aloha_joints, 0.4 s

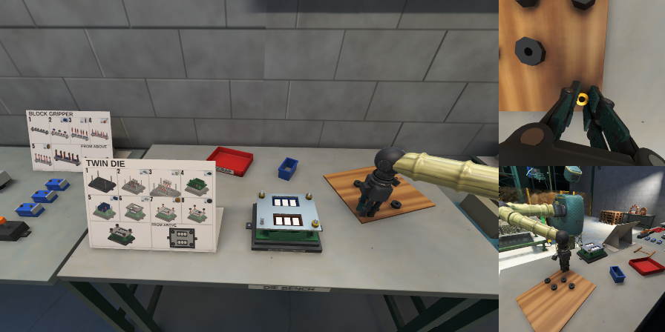R joints 107 70 60 109 -89 -75 -50, 667 -446 30, 0 0 -100, -100 4 0, 17. Torso joints 638. Base. Camera 137 -2 660, 79 -1 -62, -1 -100 0
[1.861, 1.215, 1.045, 1.896, -1.554, -1.302, -0.875, 0.15, 0.638, 0.000, 0.000, 0.000]

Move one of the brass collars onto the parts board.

[1.859, 1.213, 1.043, 1.895, -1.555, -1.297, -0.874, 0.32, 0.638, 0.000, 0.000, 0.000]
